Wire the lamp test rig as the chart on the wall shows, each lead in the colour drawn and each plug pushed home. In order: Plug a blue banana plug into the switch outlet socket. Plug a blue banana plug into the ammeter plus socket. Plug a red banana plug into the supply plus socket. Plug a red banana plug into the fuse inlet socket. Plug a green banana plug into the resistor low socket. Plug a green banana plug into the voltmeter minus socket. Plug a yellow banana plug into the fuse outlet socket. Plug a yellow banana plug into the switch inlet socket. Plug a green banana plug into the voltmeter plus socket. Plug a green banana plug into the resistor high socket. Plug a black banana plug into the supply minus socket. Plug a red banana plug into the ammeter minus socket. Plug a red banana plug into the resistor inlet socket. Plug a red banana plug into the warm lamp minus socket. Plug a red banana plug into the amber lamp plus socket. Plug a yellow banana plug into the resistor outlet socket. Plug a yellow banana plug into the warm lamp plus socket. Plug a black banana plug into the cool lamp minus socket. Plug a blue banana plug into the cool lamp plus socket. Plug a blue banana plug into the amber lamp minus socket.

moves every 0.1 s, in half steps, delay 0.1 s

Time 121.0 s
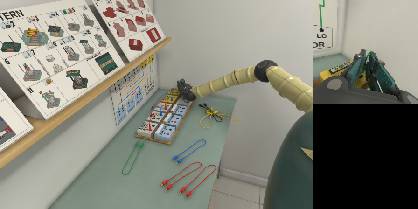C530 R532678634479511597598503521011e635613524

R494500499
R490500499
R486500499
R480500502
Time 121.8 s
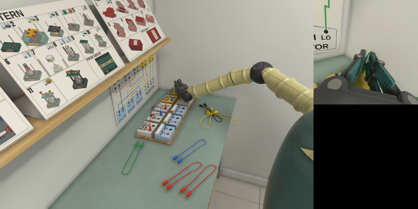C530 R526678634479511597598503521011e629615523

R500500498
R506498497
R522496496
R536494494
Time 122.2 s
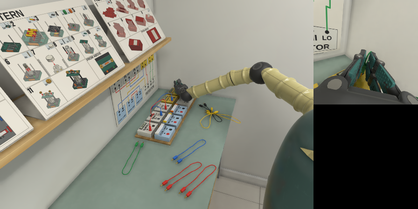C530 R526678634479511597598503521011e629615523

R530494495
R516498498
hold
hold
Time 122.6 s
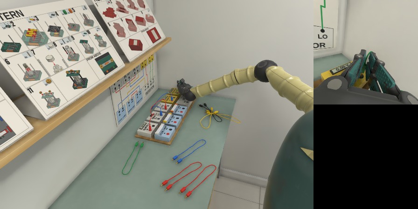C530 R532677634478511597598503521011e635613524

R500498498
hold
hold
R502498500
hold
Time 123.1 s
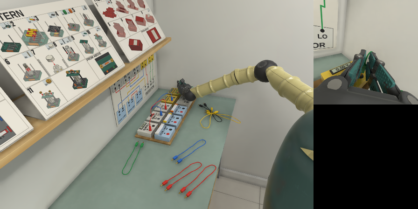C530 R532677633479511597598503521011e635613524

R502500500
R500502500
R500502500
R500502498
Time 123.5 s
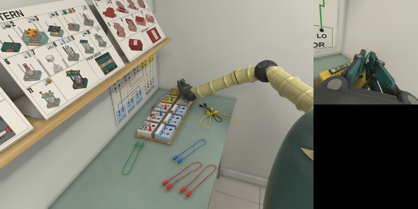C530 R532678634479511597598503521011e635613524

R500502498
R500504498
R500508500500500500500
R500510500
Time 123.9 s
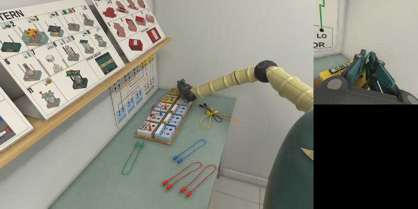C530 R532678634479510597598503521011e635613524

R500514500
R502512500
R502514500
R502514500
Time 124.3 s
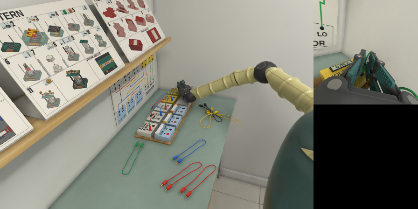C530 R532680634478511597598504521011e634615524

R502518500
R500502500500500500500
R500502500502500500500
hold
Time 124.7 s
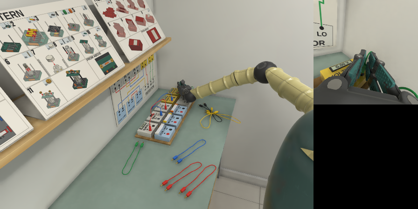C530 R532680634478511597598504521011e634614524

hold
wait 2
R502502500
R502502498502502498500
hold
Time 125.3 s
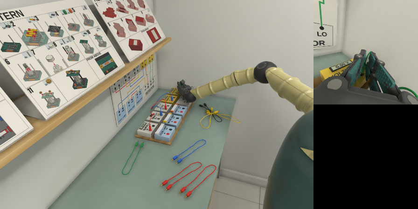C530 R532680634478511597598504521011e634615524

R502504498
R502506498
R502508498
R502512498
R502514498
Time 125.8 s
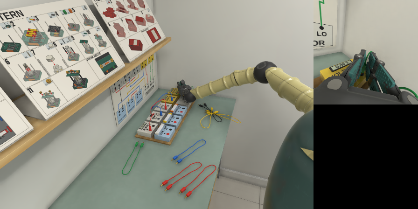C530 R532680634479511597598504521011e634615524

R502518498
R502520498
R500502502500500500500
R500502500502500500500
hold
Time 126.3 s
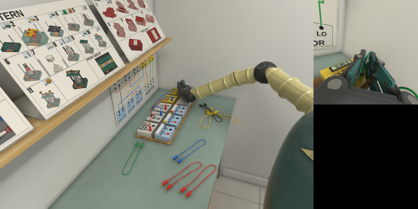C530 R532680634479512597598504521011e634615524

hold
hold
hold
R500500500500500500500
hold
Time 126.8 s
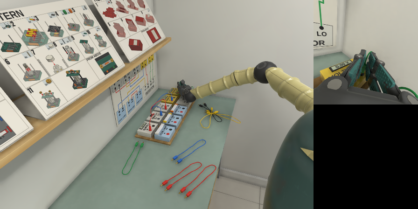C530 R532680634478511597598504521011e634615524

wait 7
R500500500500500500515
R500500500500500500507
hold
hold
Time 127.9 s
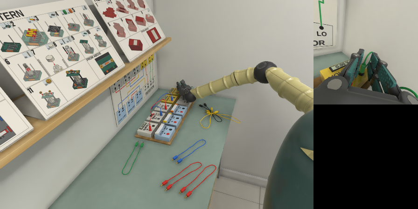C530 R532680634478512597598504521019e634615524

R500498500498500498500
R500500500494500497500
R498500498490500497500
R498500498487500495500
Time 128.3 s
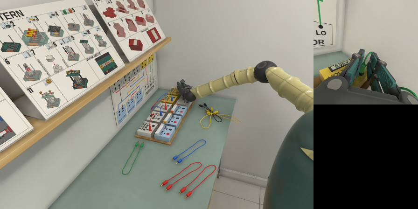C530 R532680634479514597598504521018e635614524

R500496500490500497500
R500496500494500499500
hold
hold
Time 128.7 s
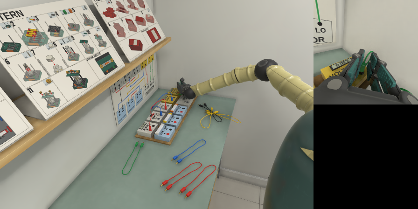C530 R532680634479522595598503521018e635611524

R498500500500500500482
hold
hold
hold
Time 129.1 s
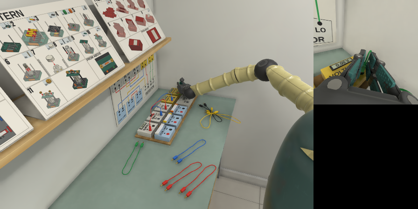C530 R532680634479522595598503521012e635611524

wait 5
R502498498
R502500498
R502502498
R500506496
R500508496
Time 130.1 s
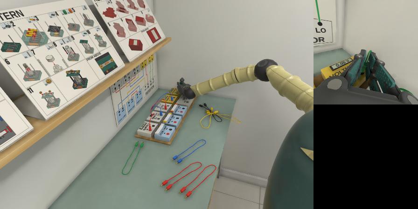C530 R532680634479521595598503521011e635612524

R500512498
R500514498
R500514498
R502516500
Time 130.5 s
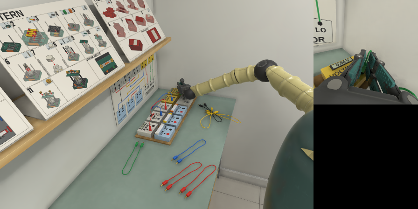C530 R532681634479521596598503521011e634612524

R502516500
R502518500
R502520500
R502520500
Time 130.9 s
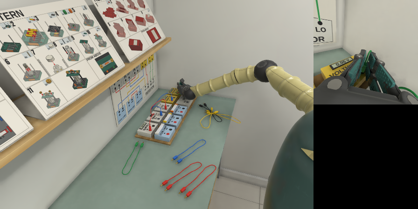C530 R532681634479521596598504521011e634613524

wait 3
R502520500
R502522498
R502524498
R502528498
R500530498
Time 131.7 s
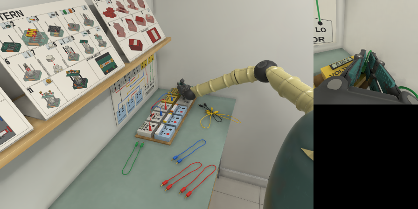C530 R532682634479520596598504521011e634613524

R500532498
R500536498
R498506502500500500500
R500506502496500498500
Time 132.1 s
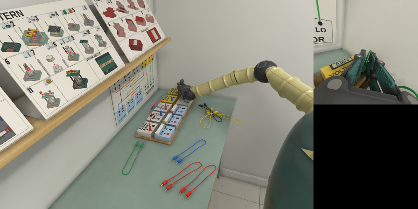C530 R532682634479519596598504520011e634614524

R500506502
R500506500
hold
hold
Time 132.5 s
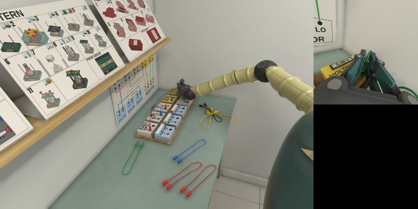C530 R532682634479521596598504520011e634613524

R500504498496500498500
R500500498
R500498496
R502498496500500500523
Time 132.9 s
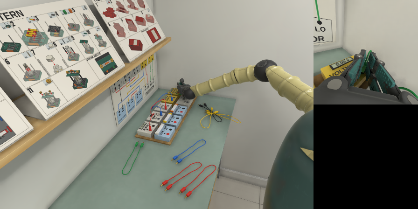C530 R532681634479522595598503520011e634612524

hold
hold
hold
hold
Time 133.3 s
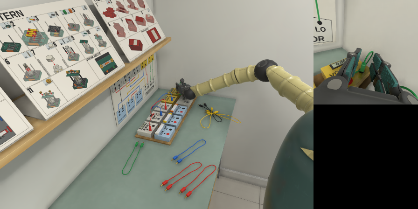C530 R532681634479522595598504520034e635612524

R500498496
R501496492
R503496488498498498500
R502496484496498498505
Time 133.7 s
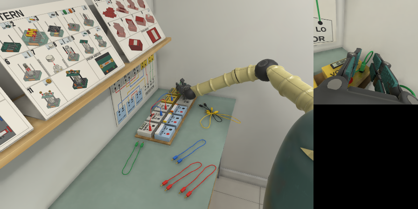C530 R532681632479523595598503521034e636611524

R503492488488496497500
R501490492477492494504
R502488496467488491500
R502488498459486488504e520468500
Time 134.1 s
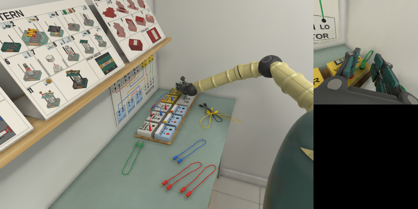C530 R533680631475538589597503526040e640604524

R500484500458486486500e514474499
R500488500463486488500e506490501
R496486500471488491500e502496500
R500488498479492492500
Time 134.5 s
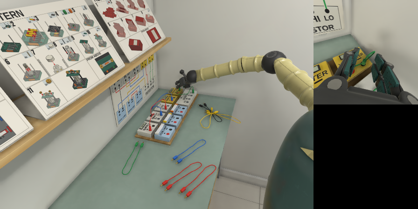C530 R533677631472563573594502534044e642601523

hold
R500496498
R500500498498500500500
hold
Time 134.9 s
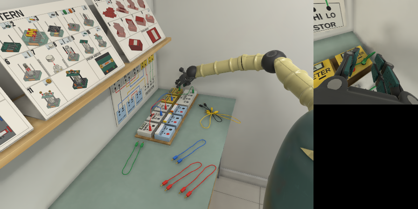C530 R533676631472566569593502536044e642600523

hold
R496504504500502498512
R495510513498506498500
R494514515494512499500
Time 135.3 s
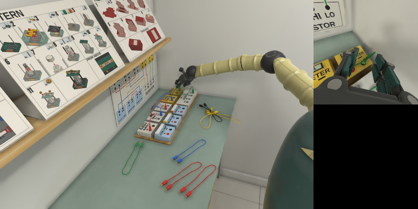C530 R532677632474568569594502534056e639602523

R496514515492518497500
R494512515492518497500
R492512515494514497500
R494512515496508498500
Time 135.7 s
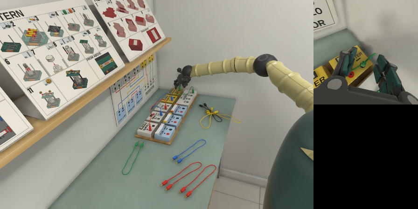C530 R531680635482572567597502523056e632604523

R495510513
R499506508
hold
hold
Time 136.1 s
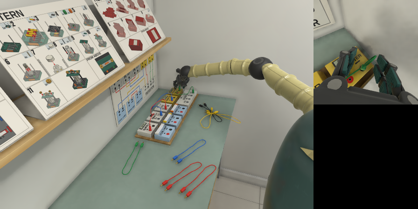C530 R531682638484573566598502521056e626608522

R500496498500502500460
R500498500500502500460
R498498498500500500460
R500498498500500500460
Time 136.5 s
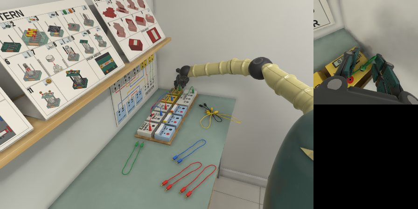C530 R531682638485573567598502520033e626608522

R500498498500500500479
hold
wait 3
R498496498
R498494500500498500500
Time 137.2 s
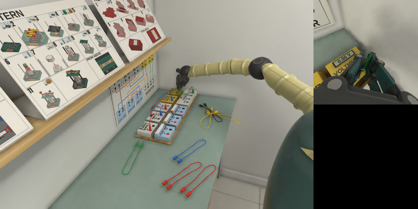C530 R531682638485573567598502520011e626608522

R498492498500492500500
R498492498502484502500
R498494498502476502500
R498494498500470500500
